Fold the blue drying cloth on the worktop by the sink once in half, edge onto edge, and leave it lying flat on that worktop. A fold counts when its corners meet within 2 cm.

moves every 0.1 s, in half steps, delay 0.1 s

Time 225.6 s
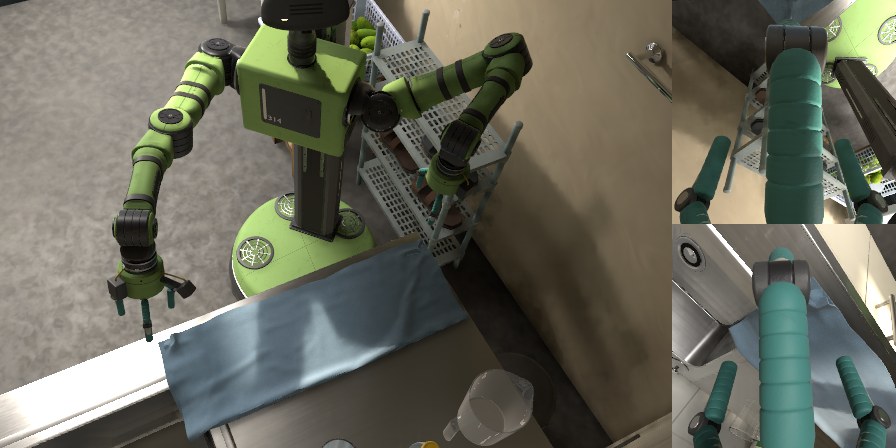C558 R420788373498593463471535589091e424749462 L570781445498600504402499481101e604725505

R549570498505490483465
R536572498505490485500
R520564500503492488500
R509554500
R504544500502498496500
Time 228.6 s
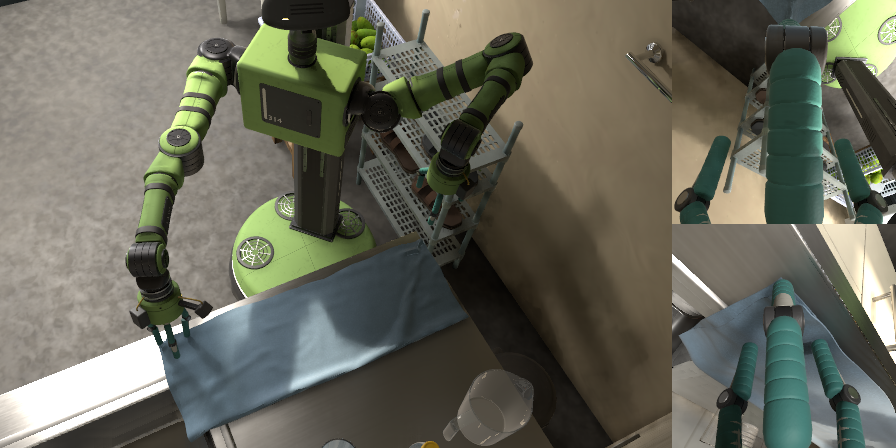C558 R429810370511593465469537588056e428761460 L570781445498600503402499481101e604725505

R497508497
R496508494497500501504e481504503
hold
R496508494497502501503
R496508494
R496508494
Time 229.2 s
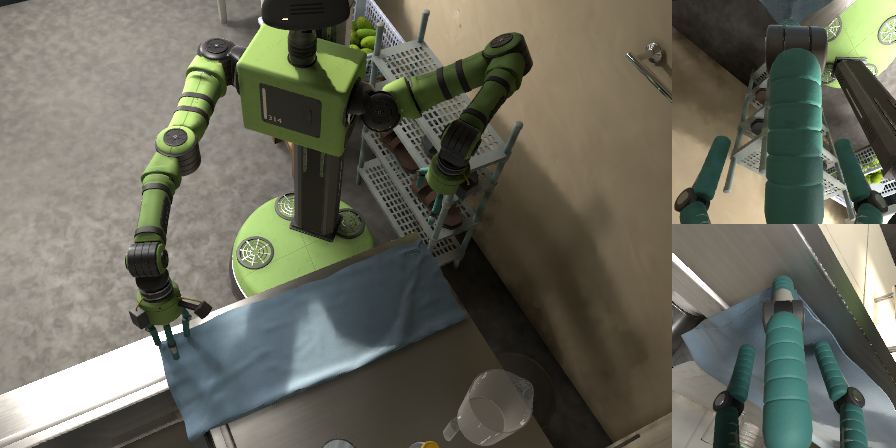C558 R428810370511593464469538587063e426761460 L570781445498600503402499481101e604725505

hold
R497508497499500502500
R497508497
hold
hold
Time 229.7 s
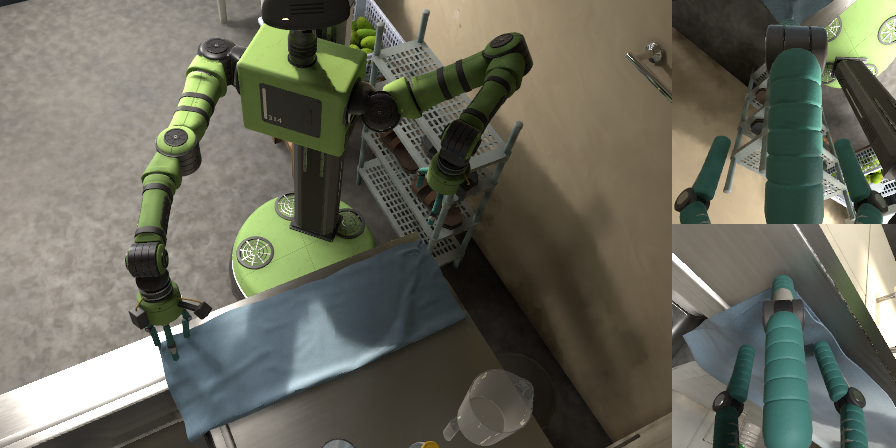C558 R428810370511592463470538587063e426761460 L570781445498600503402499481101e604725505

hold
R497502497
R497496497
R497492497
R497484497
R499466497497500501500
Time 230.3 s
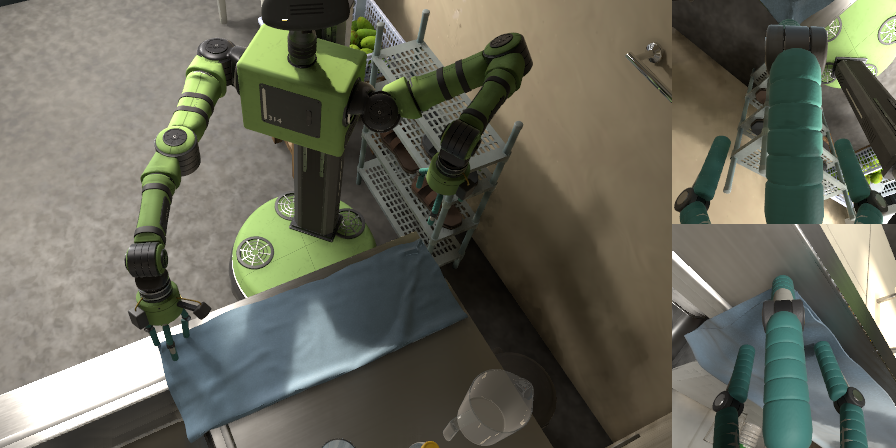C558 R428810370511592463470538587062e426761460 L570781445498600504402499481101e604725505

R501446498
R500432500496500500500
R500430500496500500500
R500446500
hold
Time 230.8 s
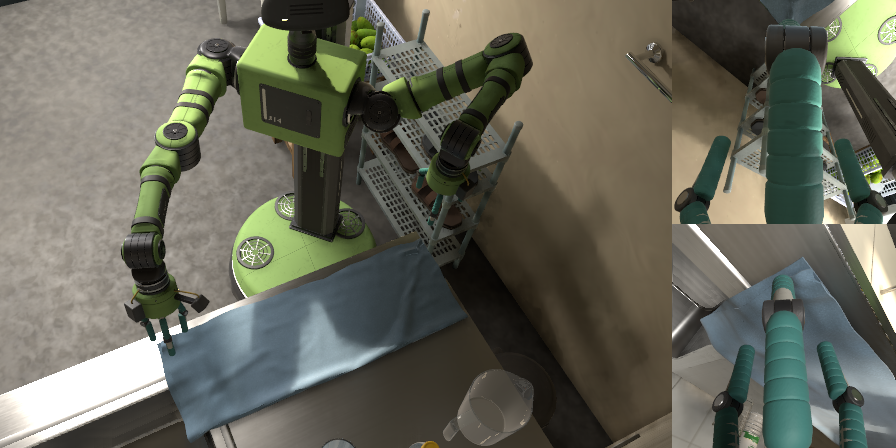C558 R428800369510592461469540587063e426756460 L570781445498600504402499481101e604725505

hold
hold
hold
hold
R492466523508504508520
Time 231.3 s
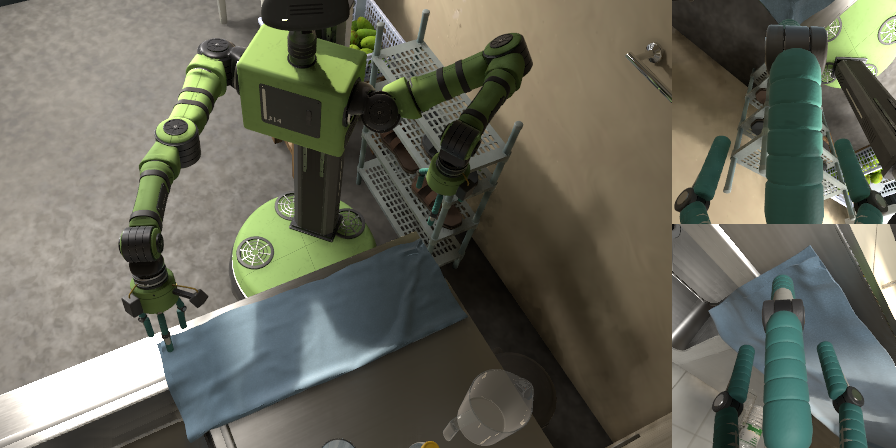C558 R428796369510591461469540586063e427754461 L570781445498600504402499481101e604725505

R483430543514508513539
R478400560521512518500
R475396566521512518500
R484422552516510514500
R491454531
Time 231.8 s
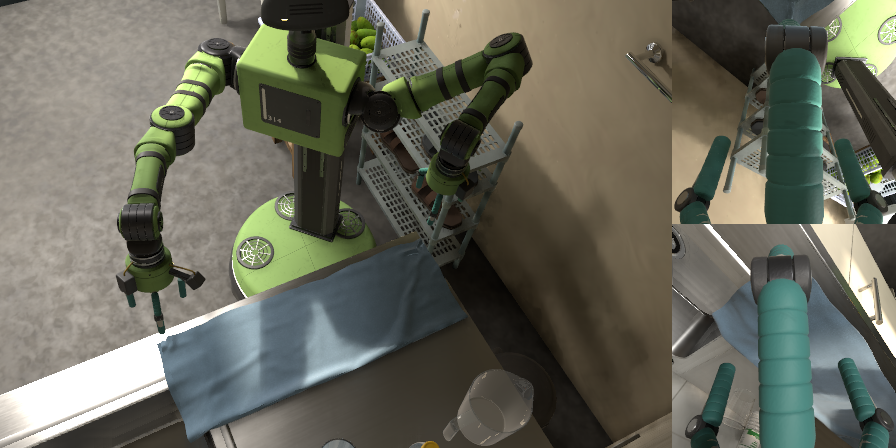C558 R425782378500595469471530591102e426746462 L570781445498600504402499481101e604725505

hold
hold
R499500502502500501500
hold
hold
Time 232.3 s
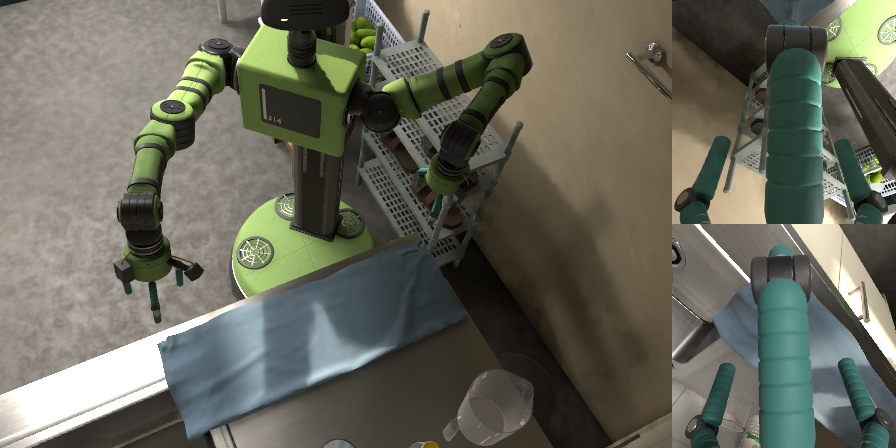C558 R424779380497596472472526593102e426743463 L570781445498600504402499481101e604725505

R500500500
hold
hold
hold
hold
